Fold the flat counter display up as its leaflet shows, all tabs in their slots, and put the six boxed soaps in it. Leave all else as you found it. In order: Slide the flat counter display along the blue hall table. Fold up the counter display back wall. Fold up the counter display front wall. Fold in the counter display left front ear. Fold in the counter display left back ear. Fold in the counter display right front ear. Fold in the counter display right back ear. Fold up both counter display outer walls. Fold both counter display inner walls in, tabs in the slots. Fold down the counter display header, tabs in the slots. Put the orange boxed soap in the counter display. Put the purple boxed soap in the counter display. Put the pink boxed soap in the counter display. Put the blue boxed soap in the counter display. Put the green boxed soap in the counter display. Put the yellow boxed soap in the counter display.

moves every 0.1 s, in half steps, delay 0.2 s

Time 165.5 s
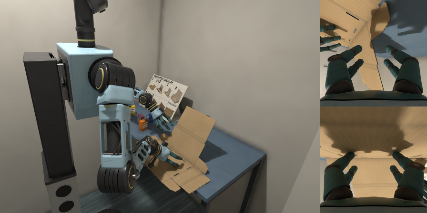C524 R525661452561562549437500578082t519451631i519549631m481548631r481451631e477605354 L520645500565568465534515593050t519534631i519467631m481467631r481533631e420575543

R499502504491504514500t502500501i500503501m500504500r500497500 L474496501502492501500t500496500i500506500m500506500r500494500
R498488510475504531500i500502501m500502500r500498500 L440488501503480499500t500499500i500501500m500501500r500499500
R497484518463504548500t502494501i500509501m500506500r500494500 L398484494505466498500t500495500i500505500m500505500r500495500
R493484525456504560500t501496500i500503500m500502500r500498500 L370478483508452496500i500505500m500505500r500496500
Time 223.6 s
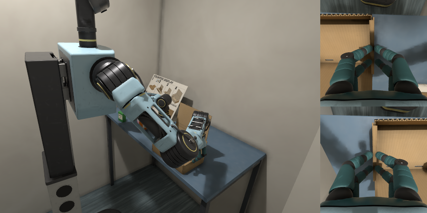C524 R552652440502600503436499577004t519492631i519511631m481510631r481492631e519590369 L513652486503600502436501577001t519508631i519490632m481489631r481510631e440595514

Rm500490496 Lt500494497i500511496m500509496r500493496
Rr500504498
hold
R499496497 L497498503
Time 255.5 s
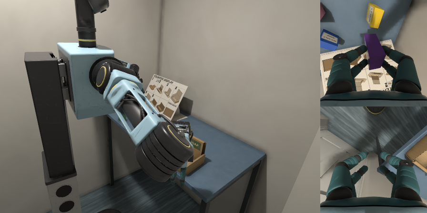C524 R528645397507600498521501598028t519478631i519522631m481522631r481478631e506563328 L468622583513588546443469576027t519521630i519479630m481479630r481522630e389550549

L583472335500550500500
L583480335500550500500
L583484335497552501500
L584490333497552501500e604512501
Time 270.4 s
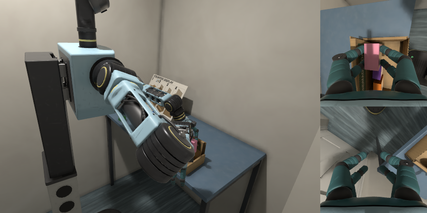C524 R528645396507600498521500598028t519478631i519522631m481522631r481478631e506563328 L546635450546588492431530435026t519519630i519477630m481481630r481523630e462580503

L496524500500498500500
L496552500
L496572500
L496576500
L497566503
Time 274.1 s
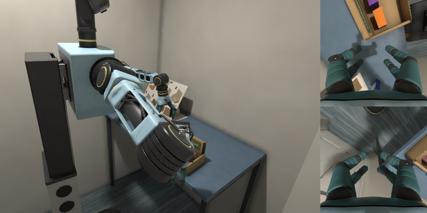C524 R528645396507600498521500598028t519478631i519522631m481522631r481478631e506563328 L515626502518598493406515470051t519533631i519466631m481467631r481533631e437569540

L443516671521532518500
L446532661521530518500
L451546648522530517500
L456552635520528514500
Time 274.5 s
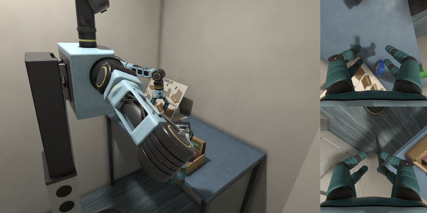C524 R528645397507600498521500598028t519478631i519522631m481522631r481478631e506563328 L505627531506600501401506489051t519533631i519466631m481467631r481533631e427563546

L460552619521528512500e490500503
L466548603519526511500e496500500
L472546579518524509500
L479542556517520506500
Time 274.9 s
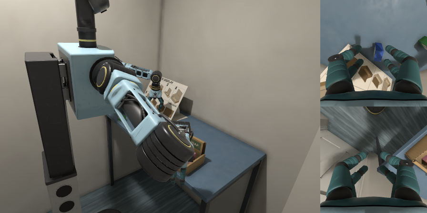C524 R528645397507600498521500598028t519478631i519522631m481522631r481478631e506563328 L497635554498599511400498506051t519533631i519466631m481467631r481533631e423563547

L488530532513514505500
L492518516
L496506505
hold
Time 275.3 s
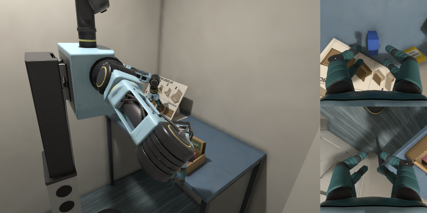C524 R528645397507600498521501598028t519478631i519522631m481522631r481478631e506563328 L494642565496598520402492518051t519533631i519466631m481467631r481533631e424564547

hold
L498522499
L500544500500498500500t500499500i500501500m500501500r500499500
L500554500t500495499i500507499m500507499r500493499
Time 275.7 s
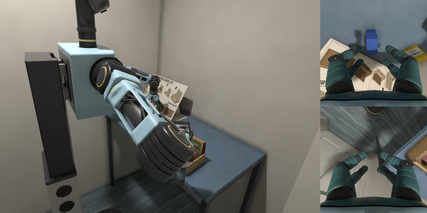C524 R528645397507600498521501598028t519478631i519522631m481522631r481478631e506563328 L493643565495597522402491519051t519533631i519466631m481467631r481533631e424564547

L500546500t500495500i500505500m500505500r500495500
L498532499t500499500i500501500m500501500r500499500
L496518499t500495499i500507499m500507499r500493499
Lt500499500i500501500m500501500r500499500
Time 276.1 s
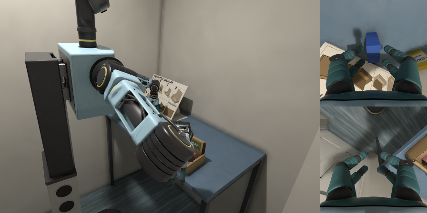C524 R528645397507600498521501598028t519478631i519522631m481522631r481478631e506563328 L494651566495597522402491518042t519529631i519471631m481471631r481529631e426568545

Lt500495499i500508499m500508499r500492499
L498500499t500501500i500499500m500498500r500501500
Lt500496500i500504500m500504500r500496500
Lt500496501i500504501m500503501r500496501
Lr500496501
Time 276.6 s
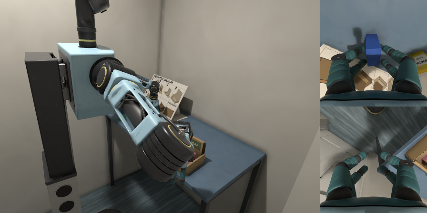C524 R528645397507600498521501598028t519478631i519522631m481522631r481478631e506563328 L493653566495597522402491518035t519526630i519475631m481475630r481525630e426569544

Lt500496500i500504500m500504500r500496500
Lt500499499i500502499m500502499r500498499
Lt500495498i500509497m500508497r500491497
Lt500491497i500515495m500515495r500485495
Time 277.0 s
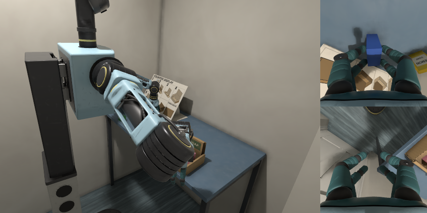C524 R528645397507600498521501598028t519478631i519522631m481522631r481478631e506563328 L494653566495597522402491518028t519522631i519478631m481478631r481522631e426569544

Lt500489497i500518494m500518494r500482494
Lm500517494
Lt500490497
hold
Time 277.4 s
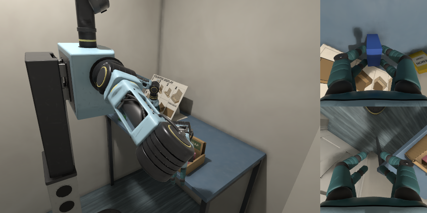C524 R528645397507600498521501598028t519478631i519522631m481522631r481478631e506563328 L494653566495597522402491518025t519520630i519479631m481480630r481521631e426569544

hold
hold
hold
L499498497
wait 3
L497472497
L497444490500502500500
L494422466500514500500
L490412434500530500500
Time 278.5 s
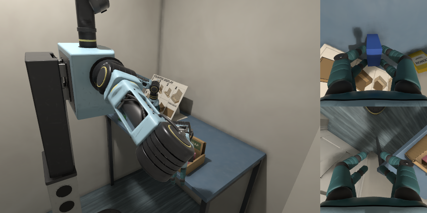C524 R528645397507600498521501598028t519478631i519522631m481522631r481478631e506563328 L494651565495597522402491518025t519520630i519479631m481480630r481521631e426569545

L487408399500546500500e462460522
L486410373500556500500e468462518
L490416349499562502500e492470510
L498426333499566502500
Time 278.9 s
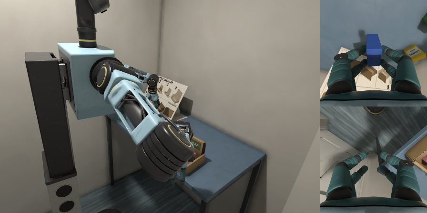C524 R528645397507600498521501598028t519478631i519522631m481522631r481478631e506563328 L493637554500597523407491535025t519520630i519479631m481480630r481521631e420563548

L511442323497572501500
L521456318497576501500
L532470316497580501500
L541480315499582502500e605506458
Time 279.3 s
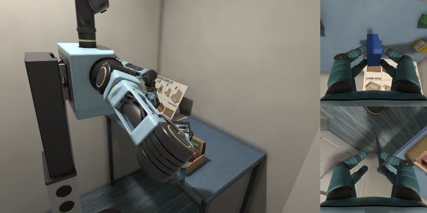C524 R528645397507600498521501598028t519478631i519522631m481522631r481478631e506563328 L494625527508597522426491567025t519520630i519479631m481480630r481521631e421559549

L550490316500584500500
L555496318498584499500
L563500321498584499500
L568504325498584499500
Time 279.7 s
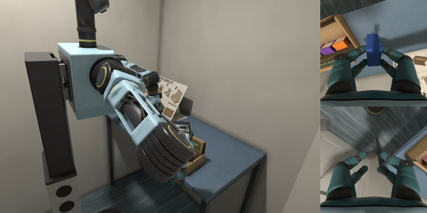C524 R528645397507600498521501598028t519478631i519522631m481522631r481478631e506563328 L502622497516597516464490593025t519520630i519479631m481480630r481521631e437561543

L576510330498582499500
L584516339498582499500
L588520356496578499500
L587524375497574497500
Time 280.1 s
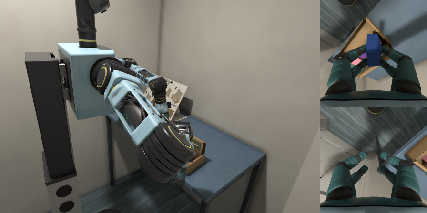C524 R528645396507600498521501598028t519478631i519522631m481522631r481478631e506563328 L515624469520598507511491599025t519520630i519479631m481480630r481521631e455563528

L582524394497570497500
L573524412497564497500
L559528434497558497500
L540530455498552495500
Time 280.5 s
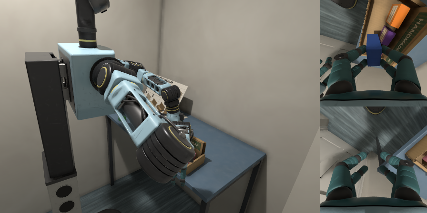C524 R528645396507600498521501598028t519478631i519522631m481522631r481478631e506563328 L529628448520598497550492586025t519520630i519479631m481480630r481521631e467564509

L522522474500536496500
hold
hold
hold
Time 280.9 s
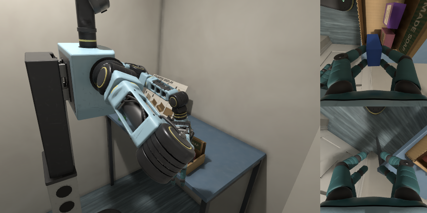C524 R528645396507600498521501598028t519478631i519522631m481522631r481478631e506563328 L536633441520598491571492570025t519520630i519479631m481480630r481521631e470566498

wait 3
L497500501
L497500503e503494499
hold
hold
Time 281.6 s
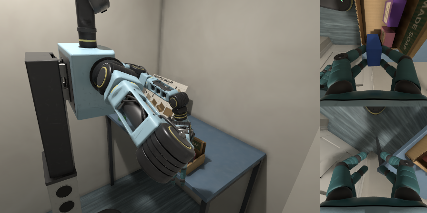C524 R528645396507600498521500598028t519478631i519522631m481522631r481478631e506563328 L537633440520598491572491569025t519520630i519479631m481480630r481521631e470566497

hold
hold
L498524499
L499552497
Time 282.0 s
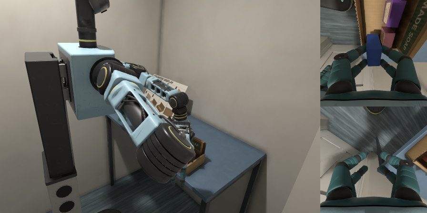C524 R528645396507600498521500598028t519478631i519522631m481522631r481478631e506563328 L537633441520597491572491569025t519520630i519479631m481480630r481521631e471565497

L499572497
L499576497
L498566499
L496554500
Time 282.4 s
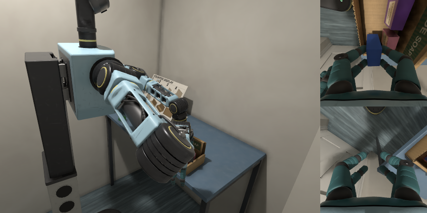C524 R528645396507600498521500598028t519478631i519522631m481522631r481478631e506563328 L537642440520598491572492569025t519520630i519479631m481480630r481521631e470568495

L496540500
L496528500t500493498i500513496m500512496r500487496
Lt500498500i500504499m500504499r500496499
L497506501t500501500i500499500m500499500r500501500
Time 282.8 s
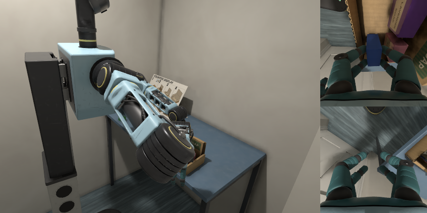C524 R528645396507600498521500598028t519478631i519522631m481522631r481478631e506563328 L537651440520598491572491569025t519520630i519479631m481480630r481521631e469573491

Lt500503500i500497500m500497500r500503500
Lt500505500i500495500m500495500r500505500
hold
Lt500502500
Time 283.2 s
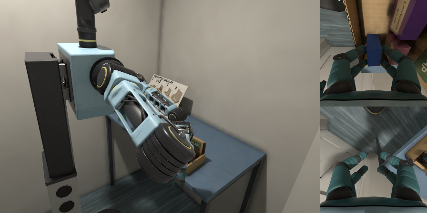C524 R528645396507600498521500598028t519478631i519522631m481522631r481478631e506563328 L537652440520598491572491569030t519523631i519477631m481477631r481523631e468574490

Lt500501500i500498500m500498500r500502500
Lt500501500
hold
hold
L492476505
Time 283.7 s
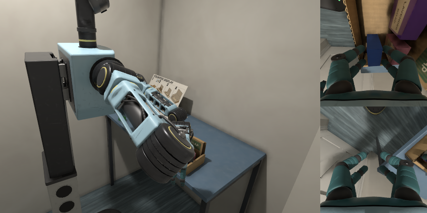C524 R528645396507600498521500598028t519478631i519522631m481522631r481478631e506563328 L537652440520598491572491569037t519526631i519473631m481474631r481527631e468574490

L484454515t500502500i500498500m500498500r500502500
L466448541499500502500e497476578
L444456569499500504500t500504500i500496500m500496500r500503500e484476605
L423468597500500506500i500497500e468478627
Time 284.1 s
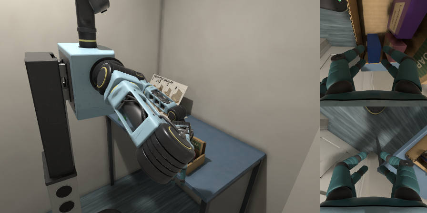C524 R528645396507600498521500598028t519478631i519522631m481522631r481478631e506563328 L536648441521597491572491569039t519527631i519473631m481473631r481528631e468573493

L407476619501500509500t500504500i500496500m500496500r500503500e448480639
L395482632501498509500r500503500e430480641
L386486639501498509500t500503500i500497500m500497500r500504500e413480636
L382490644500498511500e399474629
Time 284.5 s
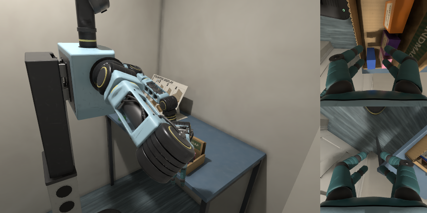C524 R528645396506600498521500598028t519478631i519522631m481522631r481478631e506563328 L524643457519598491572493569046t519531631i519469631m481469631r481530631e464569512

L382492646502498511500
L382494646502498511500
L382496646502498511500
L382498646501500513500
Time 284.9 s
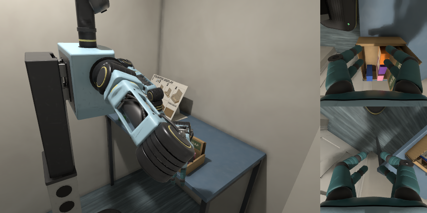C524 R528645396506600498521500598028t519478631i519522631m481522631r481478631e506563328 L505641480515599492571495570050t519533631i519467631m481467631r481533631e448565534

L382498646501498513500
L382500646501498513500
L382500646500498511500
L382498644500498511500e358460515
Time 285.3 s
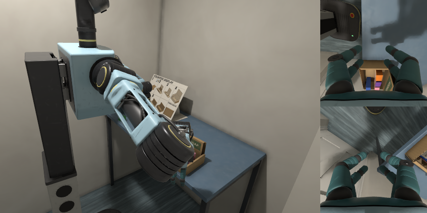C524 R528645397507600498521500598028t519478631i519522631m481522631r481478631e506563328 L486640504509599492571499570050t519533631i519467631m481467631r481534631e425560548

L382498644502498511500e364460503
L385496643502498511500e379466491
L386496639502498511500e393472484
L394496629501498509500
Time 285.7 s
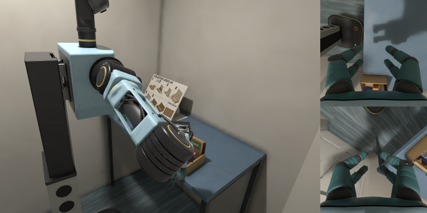C524 R528645397507600498521500598028t519478631i519522631m481522631r481478631e506563328 L466640527503600493570503571050t519533631i519467631m481467631r481534631e400554551

L402494619501498509500
L414496605501500509500
L426498590503500510500
L444508569
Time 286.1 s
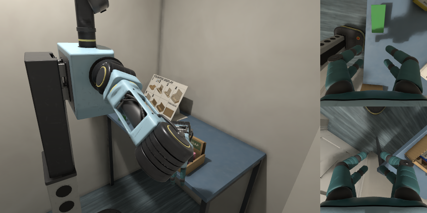C524 R528645397507600498521500598028t519478631i519522631m481522631r481478631e506563328 L449639548499600492569506572050t519533631i519467631m481467631r481534631e384549548

L460516549502498507500
L477514528
L487508512
L495502502502500501500
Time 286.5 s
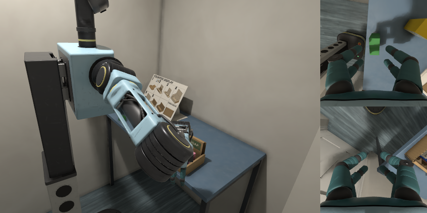C524 R528645397507600498521501598028t519478631i519522631m481522631r481478631e506563328 L440641560495600493569509572050t519533631i519467631m481467631r481534631e379548546

hold
hold
hold
hold
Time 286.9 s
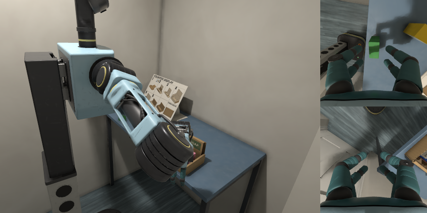C524 R528645397507600498521501598028t519478631i519522631m481522631r481478631e506563328 L439642561494600493569509572050t519533631i519467631m481467631r481534631e379549546

hold
L501500498
L501500496
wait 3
L500522496
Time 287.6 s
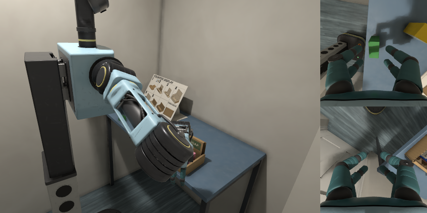C524 R528645397507600498521501598028t519478631i519522631m481522631r481478631e506563328 L439642560494600493569509572050t519533631i519467631m481467631r481534631e379549546

L502544494i500501500m500501500r500499500
L501552496t500496500i500507500m500506500r500493500
L501546498i500505500m500504500r500495500
L498532499t500495500m500504500r500495500
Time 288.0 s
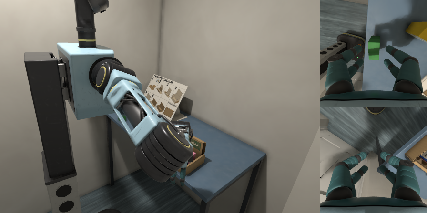C524 R528645397507600498521501598028t519478631i519522631m481522631r481478631e506563328 L440646560494600493569509572050t519533631i519467631m481467631r481533631e381549547

L497520497t500498500i500503500m500503500r500497500
Lt500494499i500510498m500510498r500490498
Lt500498500i500504500m500504500r500496500
Lt500500501i500498500m500499500r500501500
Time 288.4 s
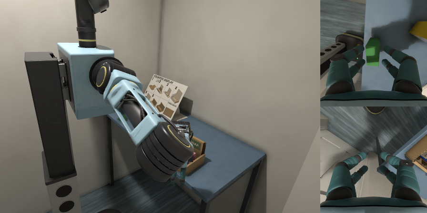C524 R528645397507600498521501598028t519478631i519522631m481522631r481478631e506563328 L440652560494600493569509572040t519529631i519472631m481472631r481528631e384551548

Lt500497501i500503501m500502501r500497501
Lm500503501
Lt500495500
Lt500495500i500505500m500504500r500496500
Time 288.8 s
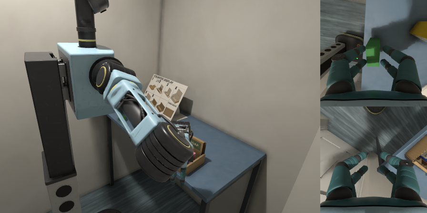C524 R528645397507600498521501598028t519478631i519522631m481522631r481478631e506563328 L440652560494600493569509572034t519526631i519476631m481476631r481524631e384551548

Lt500499499i500502499m500502499r500498499
Lt500495498i500509497m500509497r500491497
Lt500491497i500516494m500515495r500484495
Lt500488496i500519493m500518494r500481493
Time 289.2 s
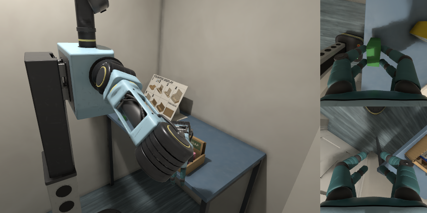C524 R528645397507600498521501598028t519478631i519522631m481522631r481478631e506563328 L440652560494600493569509572028t519522631i519478631m481478631r481522631e384551548

hold
Lt500490497i500517494
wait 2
L501472498
L505448493500496500500
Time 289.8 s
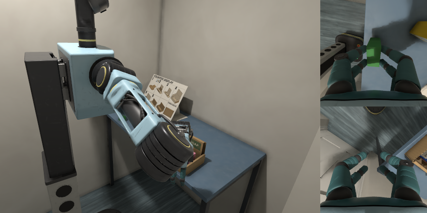C524 R528645397507600498521501598028t519478631i519522631m481522631r481478631e506563328 L440652560494600493569509572025t519521630i519480631m481479631r481520631e384551548

L521428472500478500500
L540426444500456500500
L562430414499436502500
L581436391499424502500
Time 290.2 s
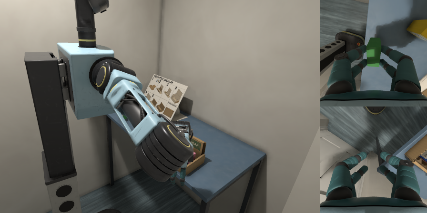C524 R528645397507600498521501598028t519478631i519522631m481522631r481478631e506563328 L442644557495600493564509576025t519521630i519480631m481479631r481520631e381550547

L596446374499414502500e561502521
L604456364498406499500e581506522
L607466356498400499500e603508521
L608474353498394499500e622514516
